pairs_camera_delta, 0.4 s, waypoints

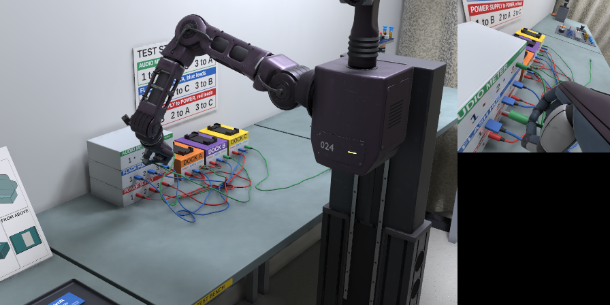R -222 36 1676, -36 77 53, 68 -17 71, 0, tips 15 30 90, 16 44 91, 5 37 54, -9 36 48, -18 34 44. Base. Camera 1642, 1 -93 -37

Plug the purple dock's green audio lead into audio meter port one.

position x=-7 y=-1 z=+5 thumb thumb_x=+1 thumb_y=+4 thumb_z=-2 index index_x=+1 index_y=-4 index_z=-2 middle middle_x=+0 middle_y=+0 middle_z=+0 ring ring_x=+0 ring_y=+0 ring_z=+0 little little_x=+1 little_y=+0 little_z=+1 | base forward=+1 left=-1 turn_left=+0.0
